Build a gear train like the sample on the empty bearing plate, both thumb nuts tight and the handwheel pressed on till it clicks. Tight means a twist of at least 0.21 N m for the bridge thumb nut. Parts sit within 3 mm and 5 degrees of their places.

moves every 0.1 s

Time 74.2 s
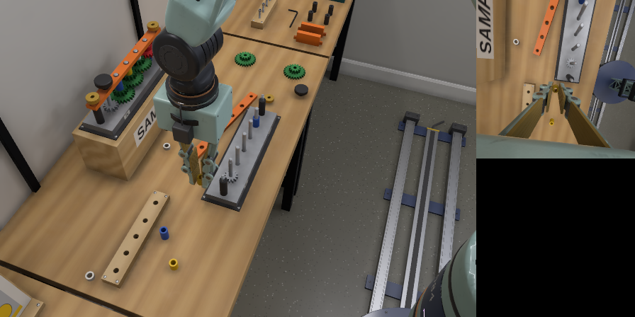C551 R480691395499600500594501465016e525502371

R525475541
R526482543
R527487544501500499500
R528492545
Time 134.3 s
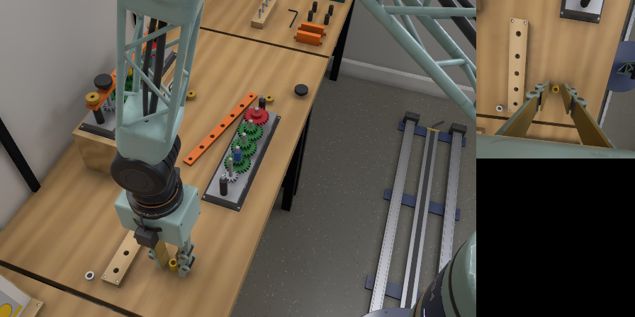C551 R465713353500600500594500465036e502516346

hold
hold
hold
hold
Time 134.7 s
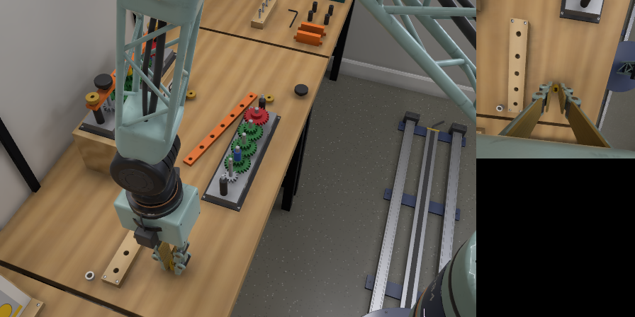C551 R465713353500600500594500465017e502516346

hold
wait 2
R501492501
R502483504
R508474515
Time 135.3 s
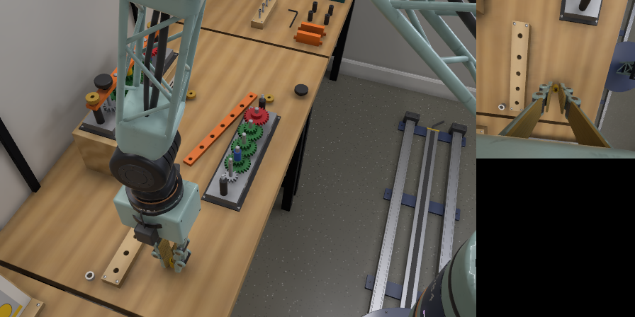C551 R466709353500600500594500465017e505514346

R514471528500500500500
R519472538
R521475542
R522479545
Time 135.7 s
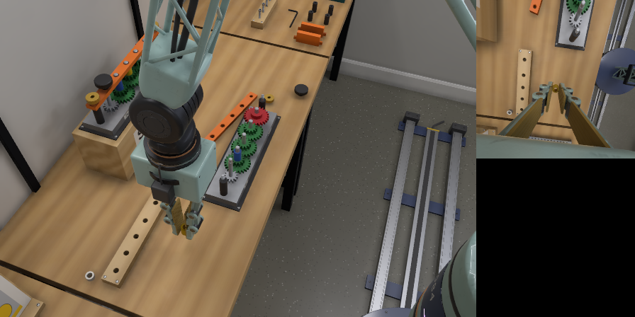C551 R473698368498600499594501465017e517504355

R523480546
R523483546
R524485547
R524486548
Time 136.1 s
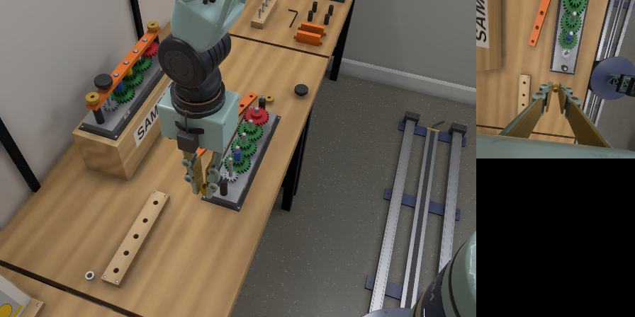C551 R482690388499600498594501465017e529498367

R524488548
R525490548
R524492549
R524495549
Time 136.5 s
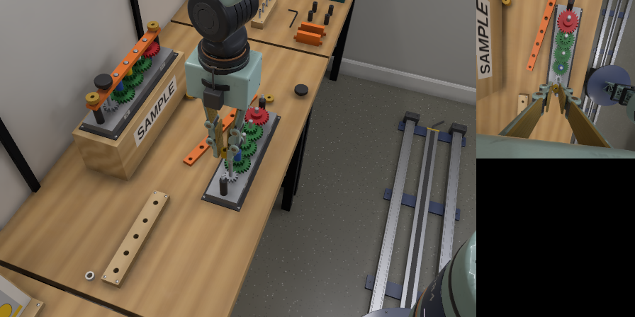C551 R491685405499600498594501465017e539496379

R523499548
R521506541
R516511532
R509515519
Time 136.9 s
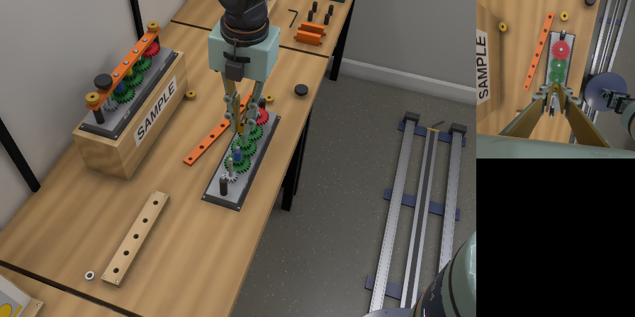C551 R501686426499600498594500465017e545498390

R504515507
R501510501
hold
hold
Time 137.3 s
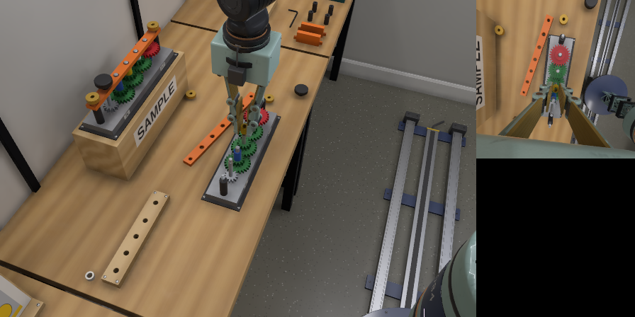C551 R502690428500600500594500465017e542501392

hold
R500505500
R500510500
R499517500
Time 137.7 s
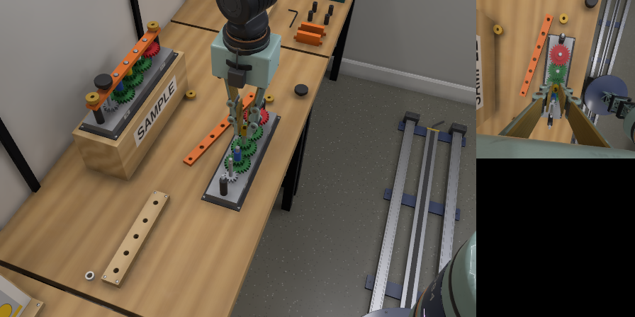C551 R502692428500600500594500465017e541502393

R499520500
R500520500
R501514500
R500507500
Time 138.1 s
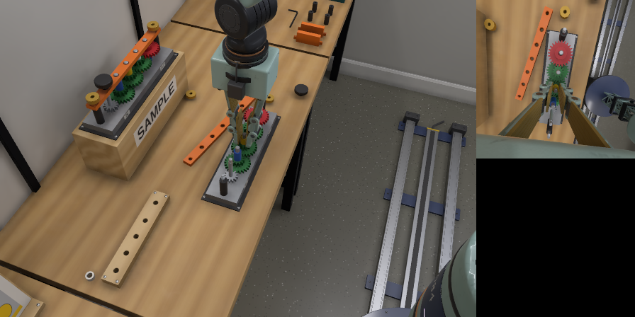C551 R502700428500600499594499465017e537507397

hold
hold
R500500500
hold
hold
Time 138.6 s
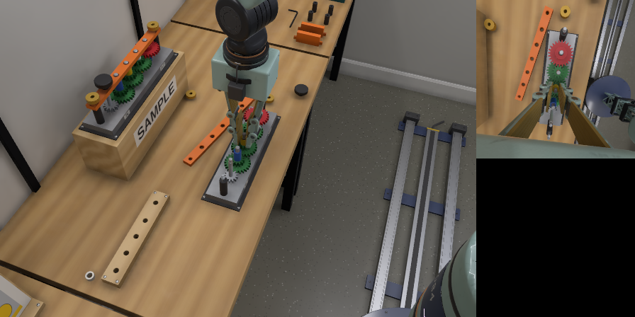C551 R502700428500600500594500465017e537507397

hold
R500500500500500500515
R500500500500500500513
hold
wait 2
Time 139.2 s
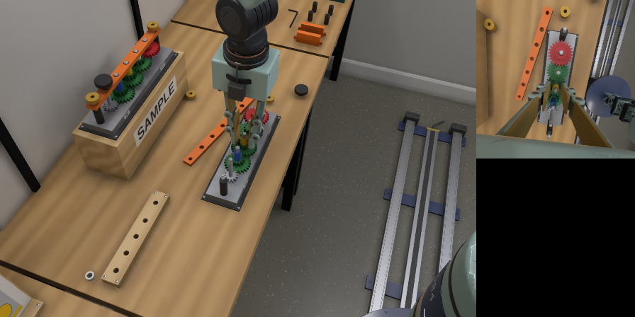C551 R502700428500600500594500465030e537507397

hold
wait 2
R500492500
R500483500
R500473499
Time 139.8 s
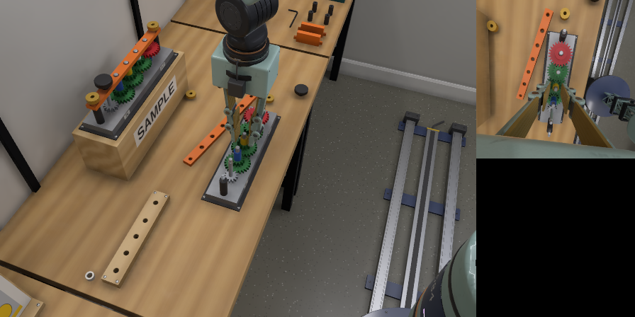C551 R502697428500600500594500465030e539505395

R496467497500499500506
R489467488500495499500
R479471479500490499500
R470479471500486499500
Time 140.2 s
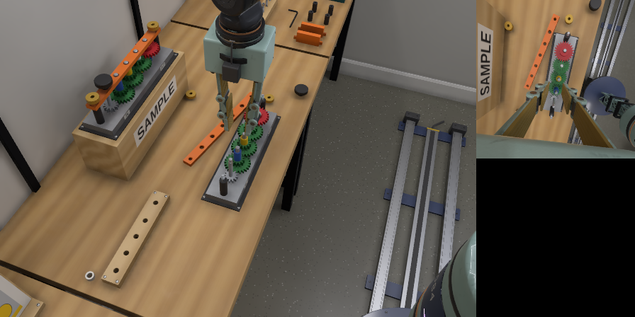C551 R499685424500600501595501470036e543496385

R466485465499484500500
R463490463499483500500
R462493462499482500500
R462495461499482500500
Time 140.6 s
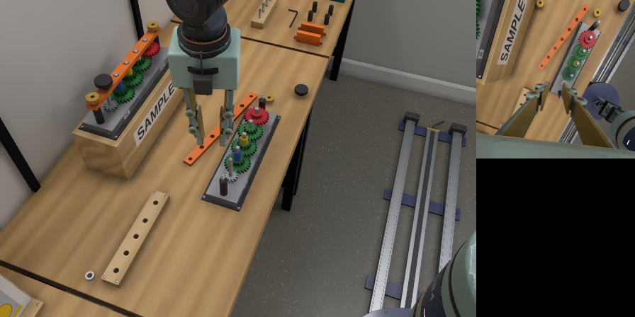C551 R484678410501600501600499493036e537495373

R462498462498482501500
R462500462498482501500
R461501462498482501500
R462502461498483501500
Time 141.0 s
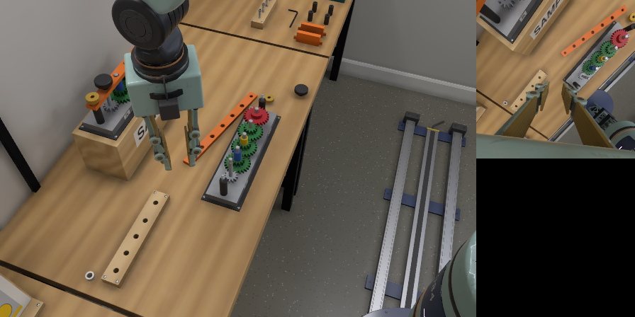C551 R466677391502600501597498523036e529497363

R462504461498483502500
R463506461499482502500
R463507462499482501500
R462509462498482501500
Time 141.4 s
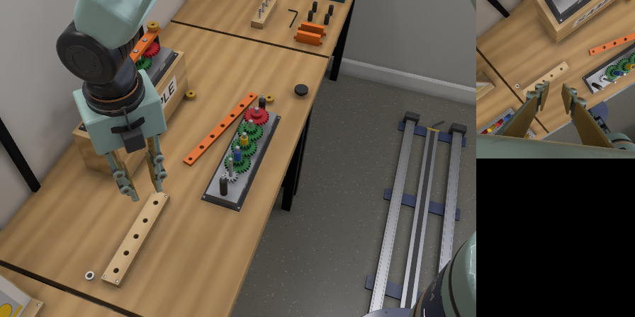C551 R451679375501600501588498548036e519502353

R462510462498483502500
R463512462499483502500
R463514463499483502500
R464520464499483502500
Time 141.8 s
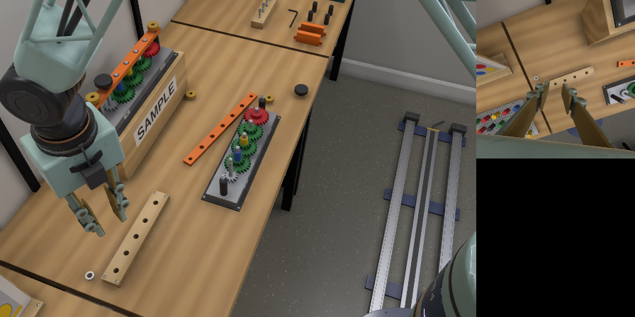C551 R435684359501600501573498569036e509509344

R467524467498484502500
R474529474499488502500
R482533483499492502500
R491535491
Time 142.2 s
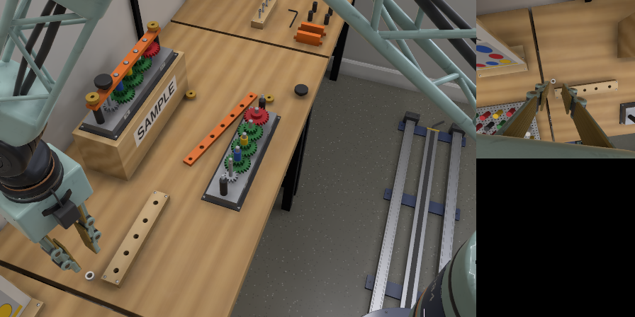C551 R424695347502600501559498581036e497520338

R497535498499499502500
R500529500
R500520501
R501510500
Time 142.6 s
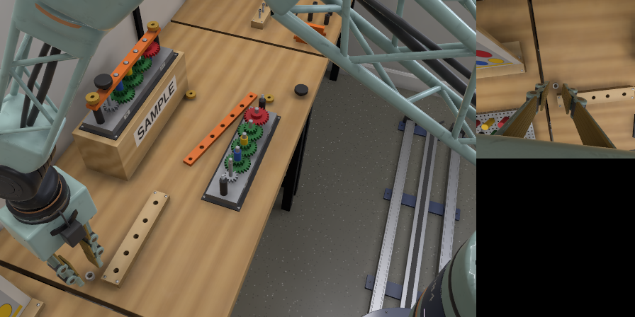C551 R423707347501600500558499581036e491528338

hold
hold
hold
R500506500
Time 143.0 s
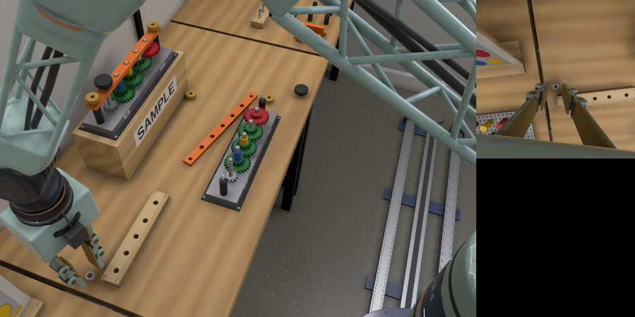C551 R423708347500600500558500581036e491528338

R500511500
R500513500
R501510500
hold
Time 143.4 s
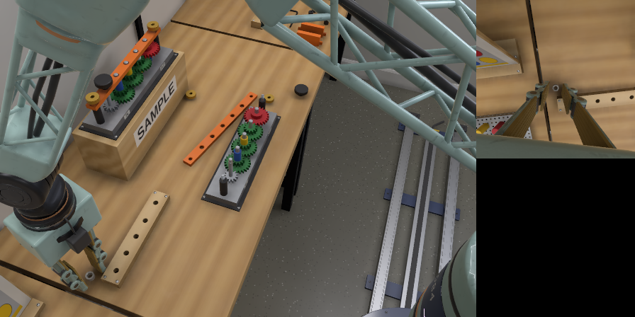C551 R423713346500600500558500581036e489531339

R500502500
hold
R500500500500500500464
hold
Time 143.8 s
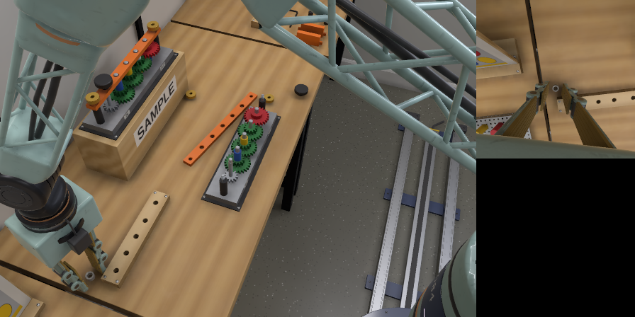C551 R423713347500600500558500581036e489531339

hold
hold
hold
hold
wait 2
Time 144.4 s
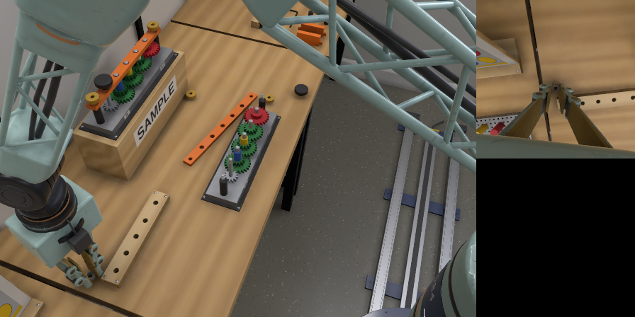C551 R423713347500600500558500581017e489531339

R500492500
R500482501
R504472504500501500500
R508469509500504500500
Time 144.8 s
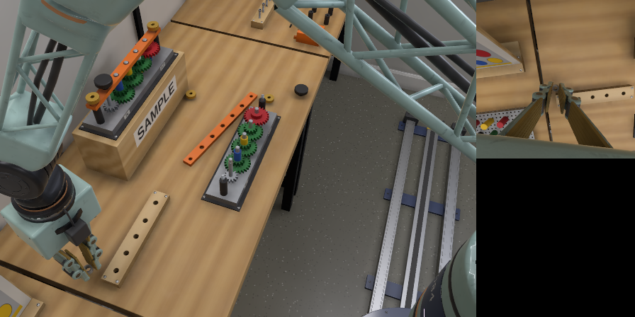C551 R424705348499600501559500581017e493526339

R518468520499508499500
R527471530499512499500
R533477536499515499500
R535481537500516498500
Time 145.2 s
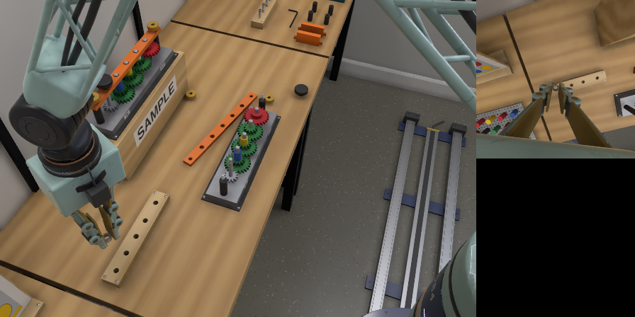C551 R436693360498600499573502568017e504514346

R535485539501515498500
R535487539501515498500
R536488540501516498500
R536490540501517498500
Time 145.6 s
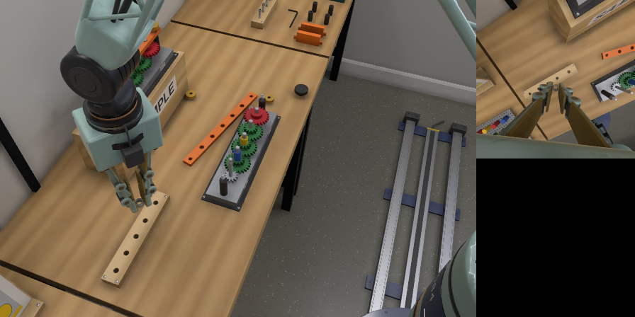C551 R451687377498600499587502549017e515506356

R537492540500516498500
R536492540501516498500
R536493540501516498500
R537494540501517498500
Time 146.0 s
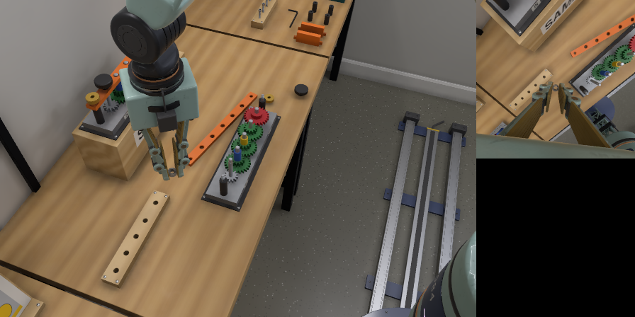C551 R466684394499600499596502527017e525501366

R537496541501517498500
R537497541501517498500
R537498541501516498500
R537498541501516498500
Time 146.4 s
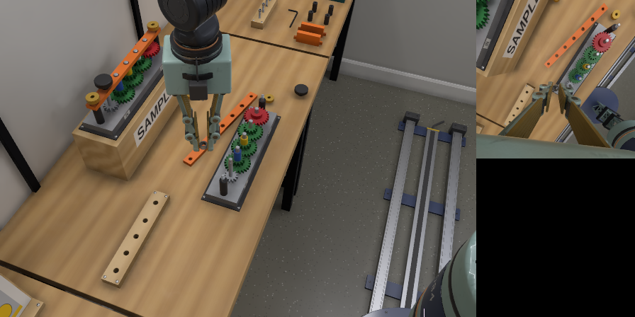C551 R482682411499600499600501503017e534498377

R537500540501516498500
R537502540501517498500
R537504541502517499500
R536506540502516499500
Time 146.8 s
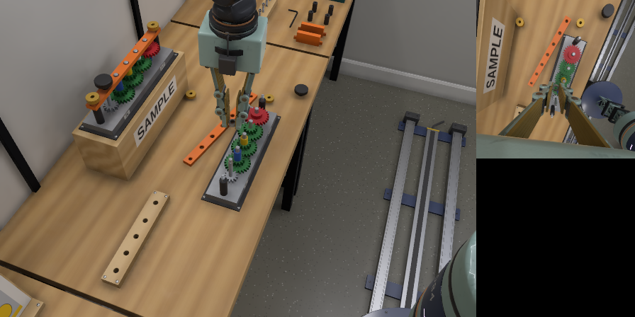C551 R497683429498600499598501478017e544498388

R531511534502513498500
R524515527501511498500
R514516516502507498500
R507515507
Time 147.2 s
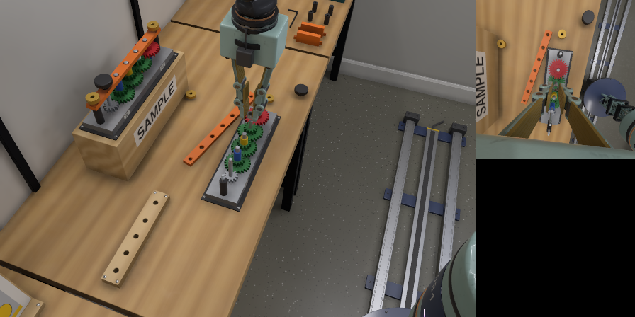C551 R506688438499600498594500465017e547501398

R501510502
hold
R500500500500500500500
hold
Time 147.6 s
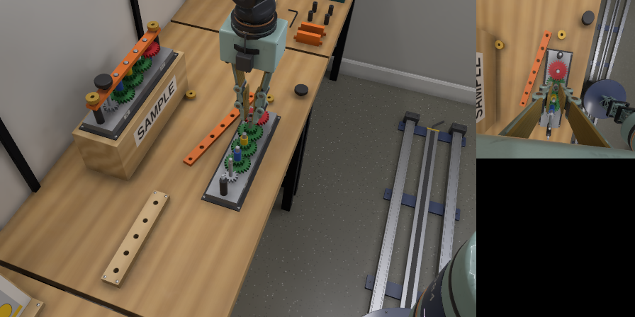C551 R506691438500600500594500465017e545502398

R500500500
hold
R500504500
R500508500
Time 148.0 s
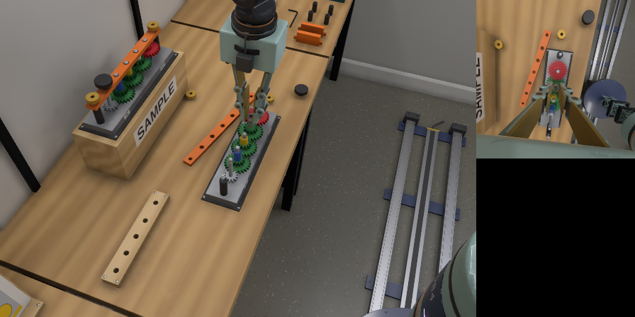C551 R506692438500600500594500465017e545502399

R500513500
R501515500
R500514500
R500510500
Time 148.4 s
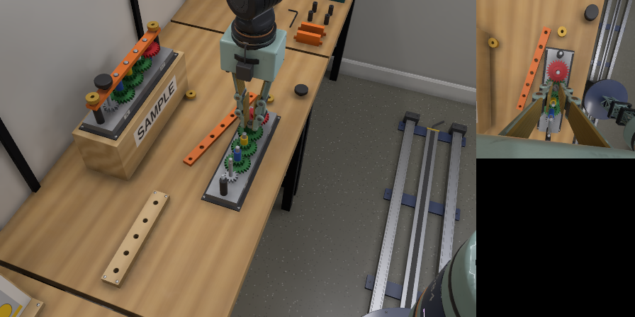C551 R506697438500600500594500465017e542506402

R500505500
hold
hold
hold
R500501500500500500515
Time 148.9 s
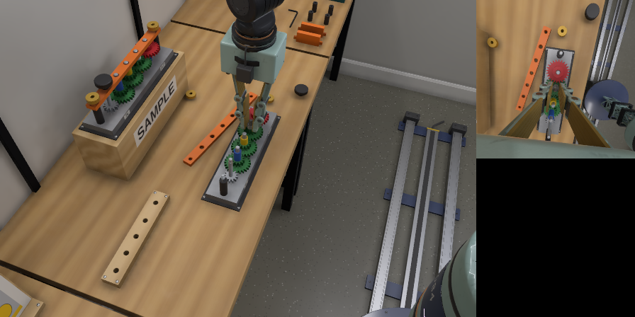C551 R506698438500600500594500465017e542507402

R500501500500500500513
hold
hold
hold
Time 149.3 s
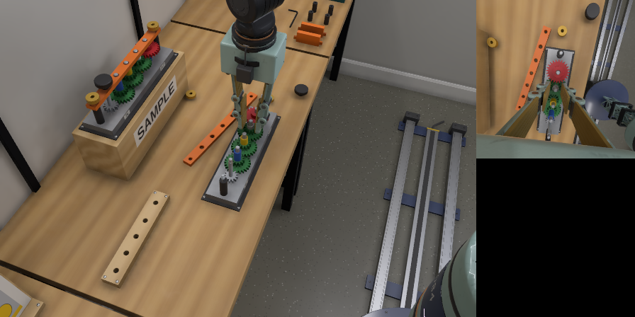C551 R506698438500600500594500465030e542507403

hold
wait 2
R500491500
R500482500
R498474501500501500500
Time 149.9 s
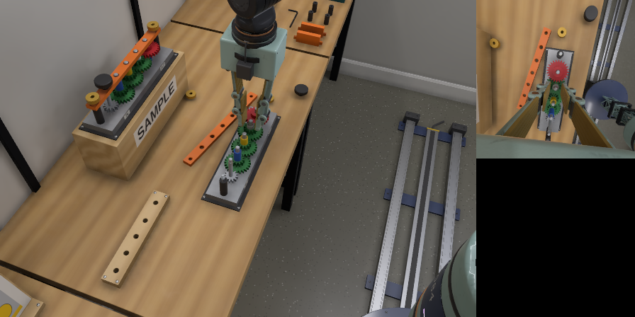C551 R506696438500600500594500465030e544505401

R493476503500502500505
R483487508500506500500
R473501513499510500500
R465519517499512499500
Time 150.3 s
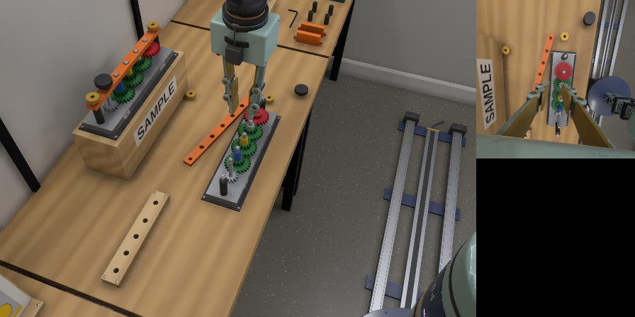C551 R500689441500600500590500457035e544503399

R464531518500512500500
R470537514501510501500
R480536510501507501500
R489529505
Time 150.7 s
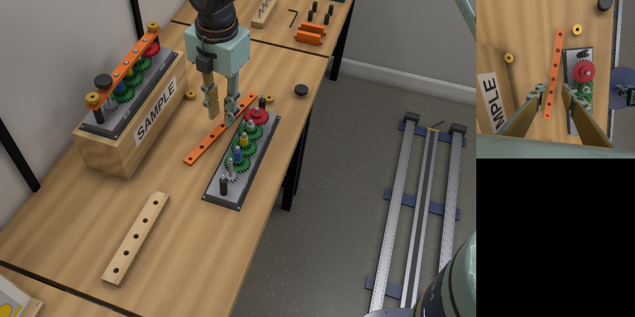C551 R488701447502600499584498445035e531517406

R495521503501501502500
R499509501
R500503500
R500500499501500501500
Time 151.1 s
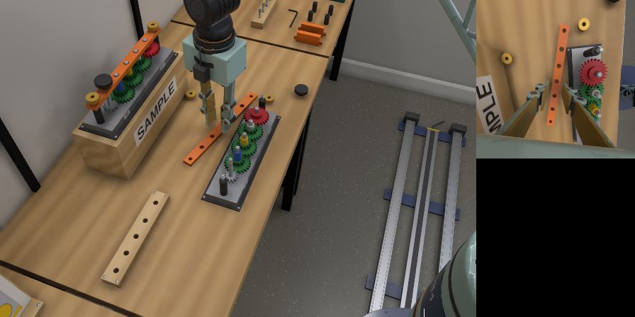C551 R486708448500600499583499444035e529521409

hold
hold
R501506500
R501512500
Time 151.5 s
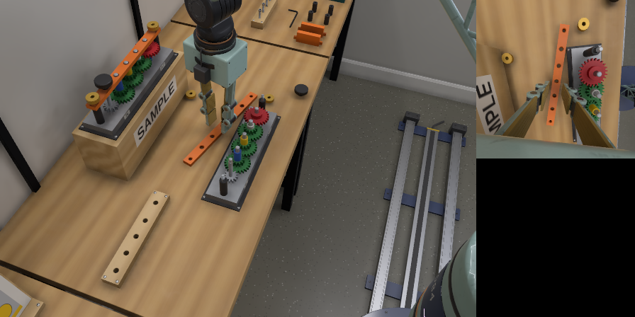C551 R486709448500600500582500443035e529521409

R500514501
R500510500
R500505500
hold
